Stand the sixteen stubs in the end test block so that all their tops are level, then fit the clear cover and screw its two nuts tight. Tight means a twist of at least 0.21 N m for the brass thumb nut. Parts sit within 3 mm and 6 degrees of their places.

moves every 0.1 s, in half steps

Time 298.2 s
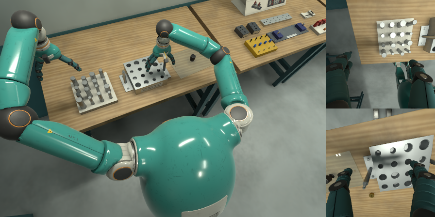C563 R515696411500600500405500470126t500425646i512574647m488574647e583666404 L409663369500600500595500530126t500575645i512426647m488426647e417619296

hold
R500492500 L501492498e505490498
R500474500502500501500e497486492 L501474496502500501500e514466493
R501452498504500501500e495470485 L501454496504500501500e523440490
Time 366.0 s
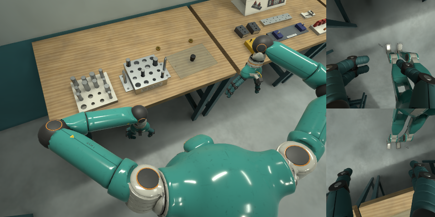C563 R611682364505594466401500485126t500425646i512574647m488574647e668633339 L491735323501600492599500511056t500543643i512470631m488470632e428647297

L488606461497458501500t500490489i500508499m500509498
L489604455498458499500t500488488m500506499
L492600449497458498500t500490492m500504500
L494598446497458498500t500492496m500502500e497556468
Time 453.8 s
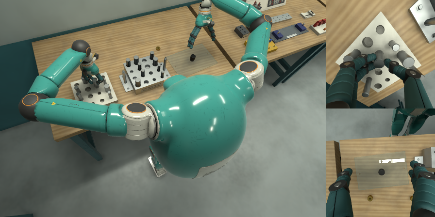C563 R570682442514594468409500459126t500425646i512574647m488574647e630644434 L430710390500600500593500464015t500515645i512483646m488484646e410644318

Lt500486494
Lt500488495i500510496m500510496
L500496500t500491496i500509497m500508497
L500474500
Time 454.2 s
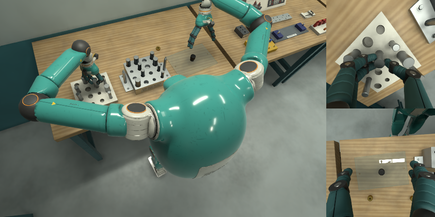C563 R570682442514594468409500459126t500425646i512574647m488574647e630644434 L430710390500600500594500465014t500515645i512483646m488485646e410644318

L502448501
L503424502t500488496i500510497m500509497
L512412503t500487494i500511496m500511496
L536414506t500485494i500512496m500512496
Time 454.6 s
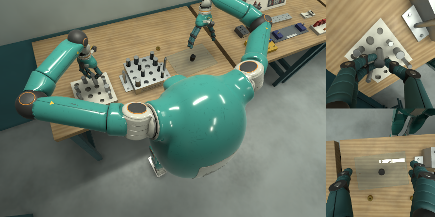C563 R570682442514594469409500459126t500425646i512574647m488574647e630644434 L431695390500600500594500465014t500516645i512483646m488485646e410638318

L563424509
L583438510t500486494e510478544
L596452509e512480552
L603462509e515486562
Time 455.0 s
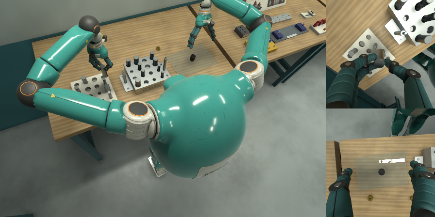C563 R570682442514594468409500459126t500425646i512574647m488574647e630644434 L448681392500600500594501465014t500515645i512483646m488485646e413633327

L607470511e520492572
L609476515e528492579
L613486513e535494584
L611500511e541498585
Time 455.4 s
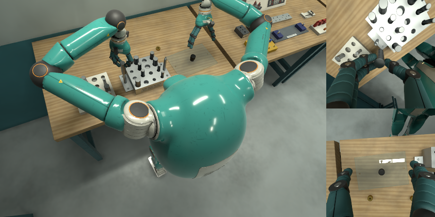C563 R570682442514594468409500459126t500425646i512574647m488574647e630644434 L472676395499600500594500465014t500515645i512483646m488485646e419632344

L608512512e546502584
L598530510e546512577
L585546509e542522565
L557558503e528532542
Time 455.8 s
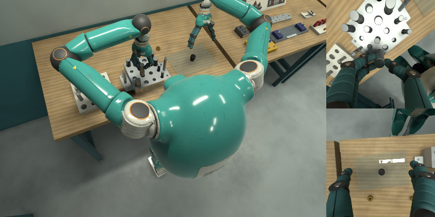C563 R570682442514594468409500459126t500425646i512574647m488574647e630644434 L494683397499600500594500465014t500515645i512483646m488485646e429634361

L529560499e513534520
L511548498e503528507
L501532498e498518499
L500514500
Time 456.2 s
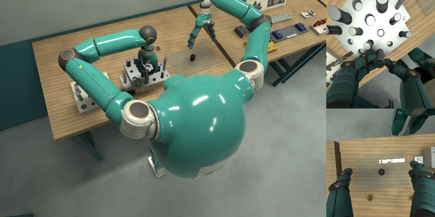C563 R570682442514594468409500459126t500425646i512574647m488574647e630644434 L498694396500600500594500465014t500515645i512483646m488485646e431640364

hold
hold
hold
L495502492
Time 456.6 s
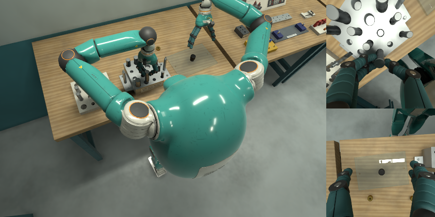C563 R570682442514594468409500459126t500425646i512574647m488574647e630644434 L498694396500600500594500465014t500515645i512483646m488485646e431640364

L494508487
L496512491
L499518497
L501526498
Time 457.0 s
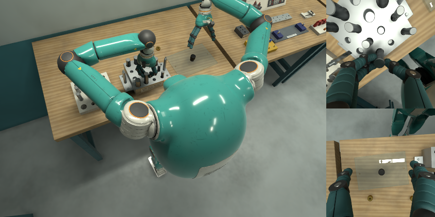C563 R570682442514594468409500459126t500425646i512574647m488574647e630644434 L497697395500600500594500465014t500515645i512483646m488485646e429642363

L501532498
L500526500
L500518500
L501508498
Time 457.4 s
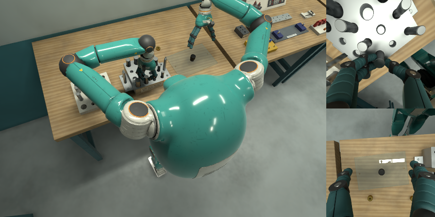C563 R570682442514594468409500459126t500425646i512574647m488574647e630644434 L497703395500600500594500465014t500515645i512483646m488485646e429646363

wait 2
L500500500t500490496i500510497m500509497
L500498500t500496499i500503499m500503499
Lt500501500i500499500m500499500
L500492500t500502500i500498500m500498500
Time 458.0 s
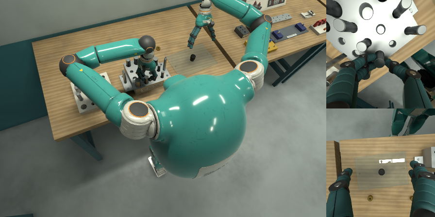C563 R570682442514594468409500459126t500425646i512574647m488574647e630644434 L497703394500600500594500465017t500517645i512482647m488484647e429646363

L500472500t500503500i500497500m500497500
L500450500t500504500i500496500m500496500
L496434500
L489428498t500503500i500499500m500496500
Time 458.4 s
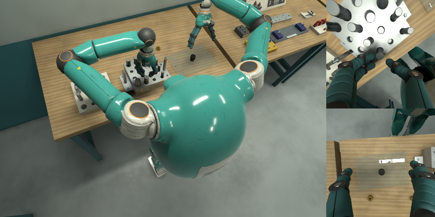C563 R570682442514594468409500459126t500425646i512574647m488574647e630644434 L496691394500600500594500465024t500521645i512478647m488480647e429640362

L466438490t500502500
L439454480t500502500
L417472473
L404488472
